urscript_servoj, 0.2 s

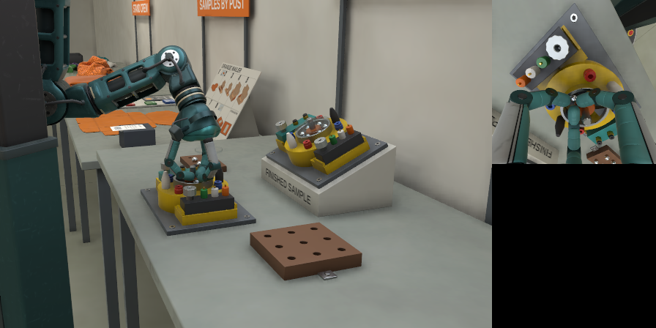R joints 54 -13 126 -32 -88 -130, 180 -236 68, 0 0 -100, 33 94 0, 11, tips 0 -15 136, 11 6 136, -11 6 136. Torso joints 796. Base. Camera -704 -847 400, 84 47 -27, 49 -87 0
servoj([0.9429, -0.2342, 2.1987, -0.5569, -1.5282, -2.2767])
rq_move(237)
set_thumb([0.000, -0.015, 0.136])
set_index([0.011, 0.006, 0.136])
set_middle([-0.011, 0.006, 0.136])
set_torso([0.796])
set_base([0.000, 0.000, 0.0000])

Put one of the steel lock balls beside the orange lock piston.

servoj([0.9439, -0.2324, 2.1983, -0.5563, -1.5293, -2.2780])
rq_move(224)
set_thumb([0.000, -0.019, 0.136])
set_index([0.016, 0.009, 0.136])
set_middle([-0.016, 0.009, 0.136])
set_base([0.000, 0.000, -0.0003])
